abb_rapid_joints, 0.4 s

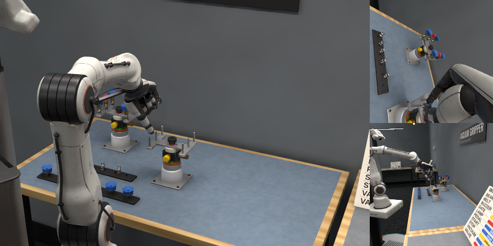R joints -39 -15 120 -20 37 -32, 475 296 211, 36 -21 -91, 50 87 0, 0, tips 21 52 176, 23 81 178, 9 63 92, -14 60 82, -30 58 74. Torso joints 405. Camera -455 -955 917, 60 69 -41, 76 -65 1
MoveAbsJ [-39.2,-15.1,120.2,-20.1,37.3,-31.9], vmax, fine, tool0;
g_MoveTo 0.0;
Set_thumb [21.1,51.7,176.2];
Set_index [22.6,80.7,178.0];
Set_middle [9.4,63.3,91.8];
Set_ring [-14.1,59.9,81.8];
Set_little [-30.5,58.4,74.4];
Set_torso [405.0];

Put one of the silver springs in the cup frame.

MoveAbsJ [-39.5,-15.0,120.4,-21.0,37.0,-31.1], vmax, fine, tool0;
Set_thumb [22.1,57.7,174.4];
Set_index [23.4,74.6,176.1];
Set_middle [9.3,63.0,92.1];
Set_ring [-14.3,60.2,81.3];
Set_little [-29.9,58.4,74.3];
